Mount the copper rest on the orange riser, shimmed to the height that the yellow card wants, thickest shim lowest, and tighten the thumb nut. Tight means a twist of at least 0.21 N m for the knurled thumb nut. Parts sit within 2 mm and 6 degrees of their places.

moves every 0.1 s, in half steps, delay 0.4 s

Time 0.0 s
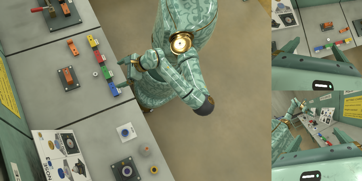C568 R496754496499514401400504502110e532804577 L506766372435576498503505600110e597748332

hold
B500502503
B500509509
L501500498 B500518518
B499526526
B499534534
R504498498 B499540541
B498545546
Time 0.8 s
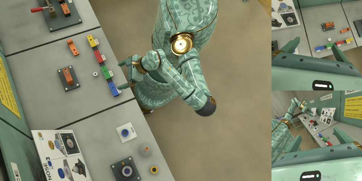C568 R495755493501514401400504500110e531804574 L508766369435576497501505600110e599748331

B498549550
B498551553
B497551553
B497552553
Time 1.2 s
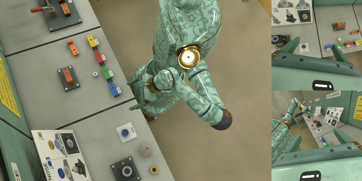C568 R495755464512514402401504488110e522804552 L522766342436576490490505599110e614748317

B498550550
B499545545
B499539540
B499532533
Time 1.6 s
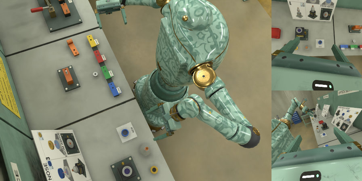C568 R500755430526514404403504474110e513804517 L543766313438576481476505597110e642748299

B499525525
B500516516
B500507508
hold
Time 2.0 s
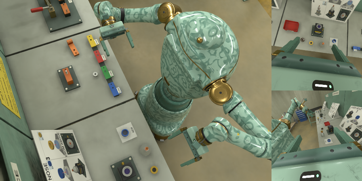C568 R509755396539514409408504461110e509804484 L569766286441576473462504593110e668748287

hold
hold
hold
hold
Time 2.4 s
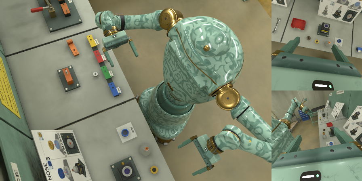C568 R514755383544514411410504456110e509804472 L579766278443576469457504590110e678748284

hold
E495499
E477495
E447488
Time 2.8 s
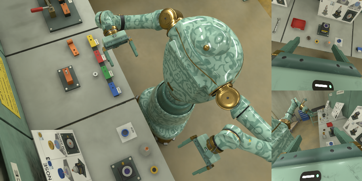C568 R514755384544514411410504456110e510804472 L579766278443576469457505590110e678748284

E414481
E385474
E367470
E360468
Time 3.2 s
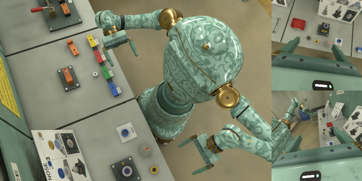C568 R514755384544514411410504456110e509804472 L579766278443576469457505590110e678748284

E367470
E386474
E416481
E451489
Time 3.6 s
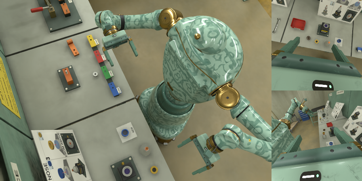C568 R514755384544514411410504456110e509804472 L579766278443576469457505590110e678748284

hold
hold
hold
hold
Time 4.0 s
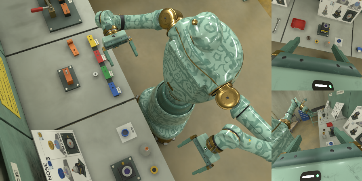C568 R514755384544514411410504456110e509804472 L579766278443576469457505590110e678748284

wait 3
R502498500498500500500
R502496496496500500500
R504492492492500500500e502502498
R506486490486498500500e502504500
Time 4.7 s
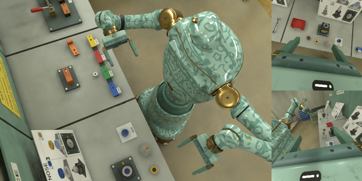C568 R514755384544514411410504456110e509804472 L579766278443576469457505590110e678748284

R508482488480498500500e504508498
R508478484478500498500e506510496
R508472482474502497500e508512496
R508468482470502495500e510514494
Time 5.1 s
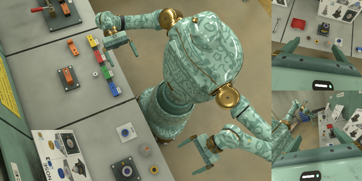C568 R514754383544511411410502456110e510804471 L579766278443576469457505590110e678748284

R504464482466504493500e510516494
R498462482464508489500e512518494
R494460484462510485500e514520492
R488460486462514483500e516522492
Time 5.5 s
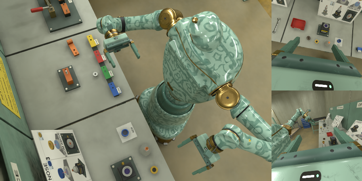C568 R516749379545496411410495456110e511806471 L579766278443576469457505590110e678748284

R478462490464518479500e516522492
R466468493463522475500e518524490
R456476493467526471500e520526490
R448488493473530467500e522524490
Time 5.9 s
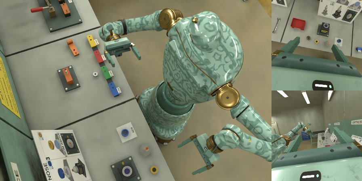C568 R515741375539469413408491462110e513809469 L579766278443576469457505590110e678748284

R440504493477534463500e524526489
R434522493485538458500
R430540492493540456500e524524491
R430560492501540456500e526524489
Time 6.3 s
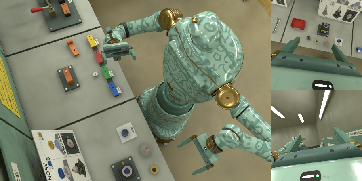C568 R507733373513439422402502482110e516814467 L579766278443576469457505590110e678748284

R438578491511540456500e526524491
R446594491519538456500e524522491
R456610491527536455500e524520491
R470622493535534457500
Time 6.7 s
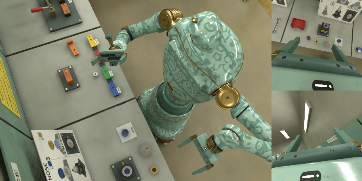C568 R492739371471434431406532509110e521819465 L579766278443576469457505590110e678748284

R486628496541530461500
R500626502543524465500
R510624506547520467500
R522616510549516471500e520514492
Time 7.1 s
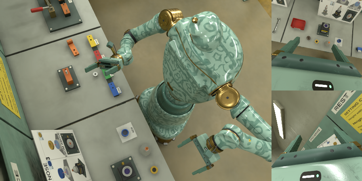C568 R481758370438456436424554536110e527824463 L579766278443576469457505590110e678748284

R530610513551510473500e518510494
R534600519551506477500e520512494
R538586521548504481500e520512492
R538572521544500485500e518510492
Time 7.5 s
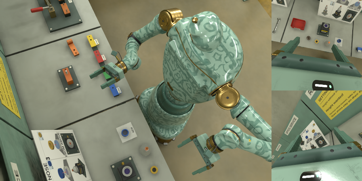C568 R481789371418501443452552570110e533828461 L579766278443576469457505590110e678748284

R538562521542498487500e518510492
R534552521538498489500e516508492
R530540519532496491500e514506494
R526532515526496493500e512506496
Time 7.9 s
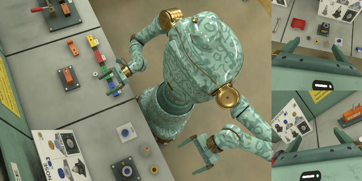C568 R490810374418534453462530588110e537831460 L579766278443576469457505590110e678748284

R520524514520496496500
R514516510516498498500
R508508506510500498500
R504504504
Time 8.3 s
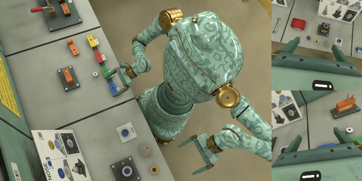C568 R497821379423551462461508592110e541832459 L579766278443576469457505590110e678748284

hold
hold
hold
hold
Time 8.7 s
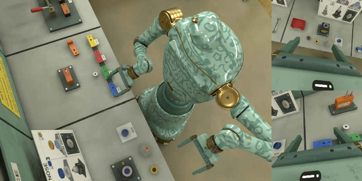C568 R500824381425557467459500591110e543833458 L579766278443576469457505590110e678748284

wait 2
R504522508500498500495
R508546516500496500492
R508558518
R506558514500498500497
R502546506
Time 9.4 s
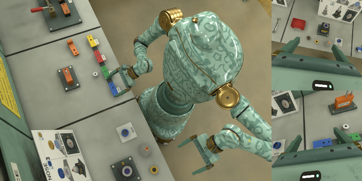C568 R500824381425557467460500591110e543833458 L579766278443576469457505590110e678748284

R498530500
R498518500
hold
hold
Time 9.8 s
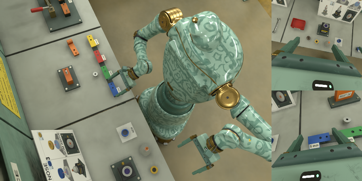C568 R502836384425557465458500591099e543831470 L579766278443576469457505590110e678748284

R500498500502500500472
hold
hold
hold
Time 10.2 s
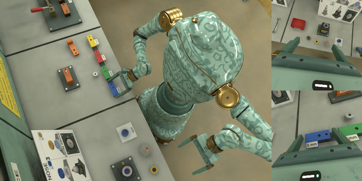C568 R502840384425557465457500590099e542830472 L579766278443576469457505590110e678748284

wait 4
R502498500
hold
hold
hold
R492476500
R480452502
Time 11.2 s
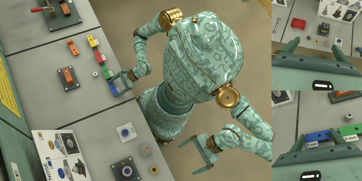C568 R502840384425557465457499590084e542831471 L579766278443576469457505590110e678748284

R454448511
R428452522
R415458530
R411466534
R409470534
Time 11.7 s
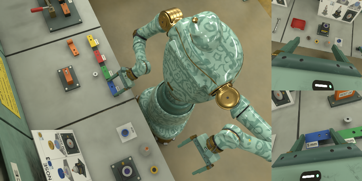C568 R499835384426557465457499590084e541831470 L579766278443576469457505590110e678748284

R409472532
R405476532
R407482530
R409484530
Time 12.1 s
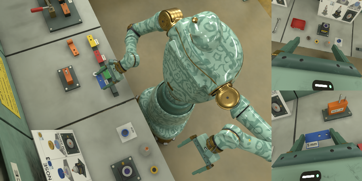C568 R481826390426557465457499590084e530823475 L579766278443576469457505590110e678748284

R415484528
R432488522
R454492515
R478496508
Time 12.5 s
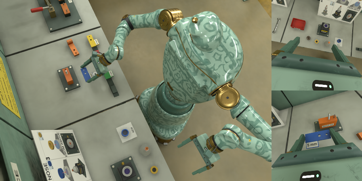C568 R463822396426557466457499590084e521813481 L579766278443576469457505590110e678748284

hold
hold
hold
hold
